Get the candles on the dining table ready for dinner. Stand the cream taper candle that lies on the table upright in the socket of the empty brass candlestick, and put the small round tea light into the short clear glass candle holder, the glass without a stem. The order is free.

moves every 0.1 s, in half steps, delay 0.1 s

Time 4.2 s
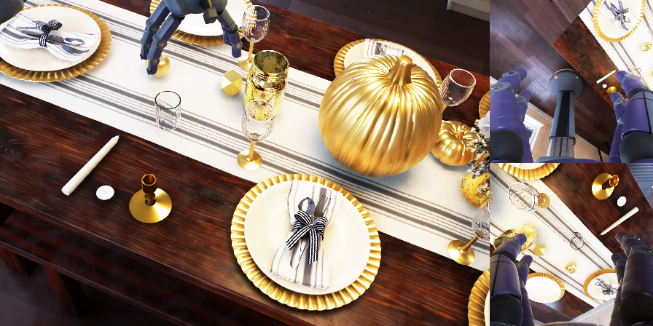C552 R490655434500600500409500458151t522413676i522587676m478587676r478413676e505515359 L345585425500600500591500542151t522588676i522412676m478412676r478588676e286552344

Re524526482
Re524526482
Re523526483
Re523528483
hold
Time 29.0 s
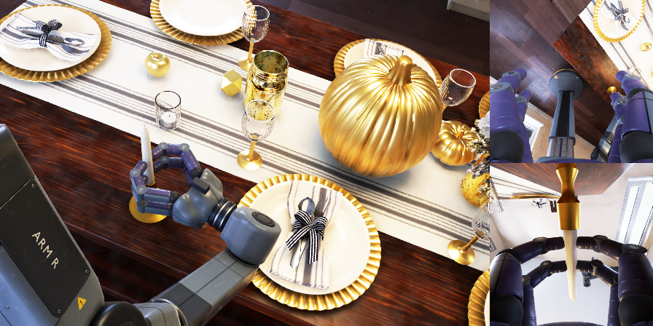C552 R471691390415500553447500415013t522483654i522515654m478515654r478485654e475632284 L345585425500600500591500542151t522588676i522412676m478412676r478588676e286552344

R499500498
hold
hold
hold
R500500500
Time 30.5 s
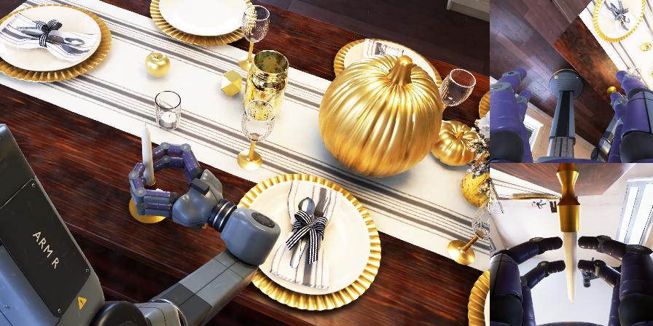C552 R471691390415500553447500415025t522477655i522521655m478521655r478479655e475632284 L346585425500600500591500542151t522588676i522412676m478412676r478588676e286552344

hold
hold
hold
R502500499t500496500i500504500m500504500r500496500
R511500494t500492502i500508502m500508502r500492502
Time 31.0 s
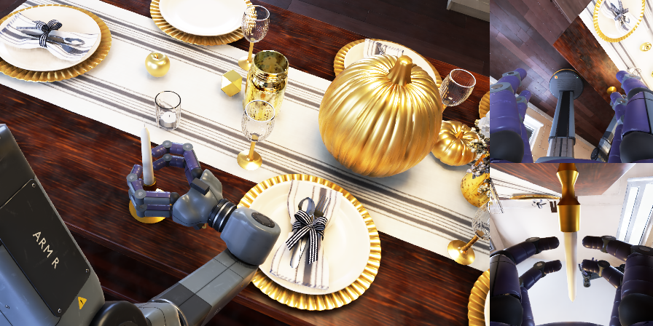C552 R471691390415500553447500415034t522473656i522526656m478526656r478473656e475632284 L345585425500600500591500542151t522588676i522412676m478412676r478588676e286552344

R524498485t500493502
R537498475m500505501r500495501
R549498469
R562494459i500501500
R571484454
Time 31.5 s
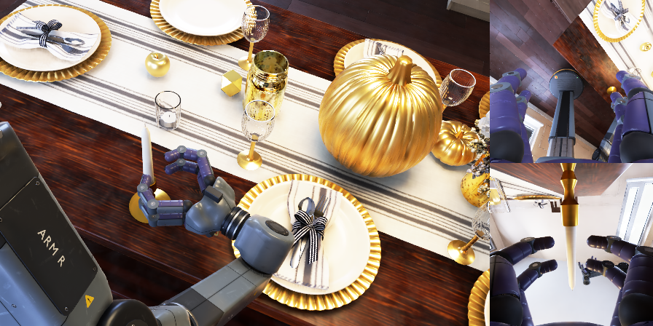C552 R478691385415500553447500415049t522465658i522534658m478534658r478466658e478630284 L345585425500600500591500542151t522588676i522412676m478412676r478588676e286552344

R569468455
R560458460
R549456469
R539464476
R527474483
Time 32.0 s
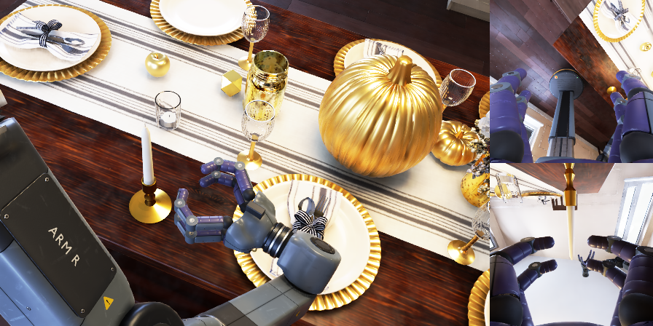C552 R496683374415500553447500415050t522465658i522534658m478534658r478465658e485624281 L346585425500600500591500542151t522588676i522412676m478412676r478588676e286552344

R517484489
R509492495
hold
hold
hold
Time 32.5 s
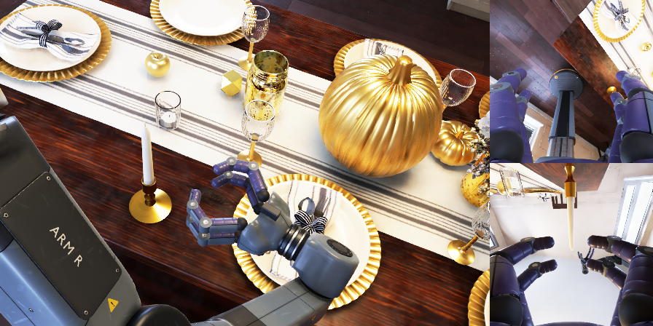C552 R500679372415500553447500415050t522465658i522534658m478534658r478465658e487622279 L346585425500600500591500542151t522588676i522412676m478412676r478588676e286552344

hold
hold
hold
hold
hold
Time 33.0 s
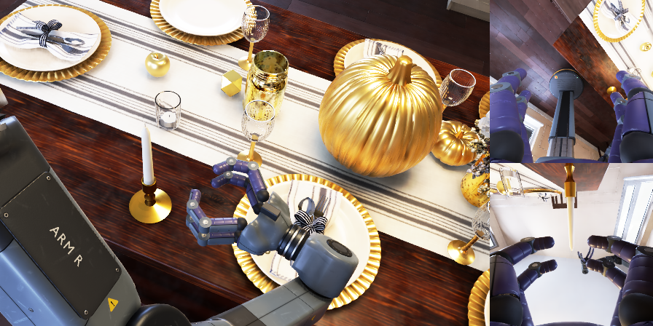C552 R500679372415500553447500415050t522465658i522534658m478534658r478465658e487622280 L346585425500600500591500542151t522588676i522412676m478412676r478588676e286552344

hold
hold
hold
hold
hold
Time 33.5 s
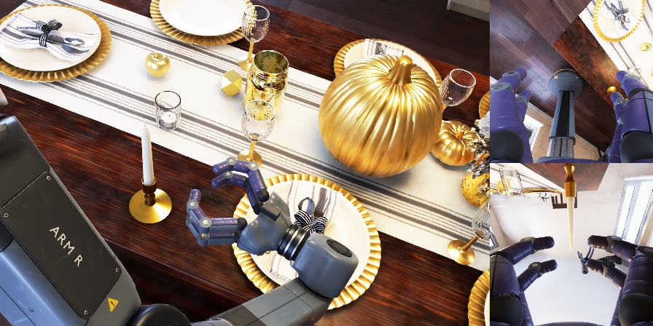C552 R500679372415500553447500415050t522465658i522534658m478534658r478465658e487622280 L346585425500600500591500542151t522588676i522412676m478412676r478588676e286552344

done
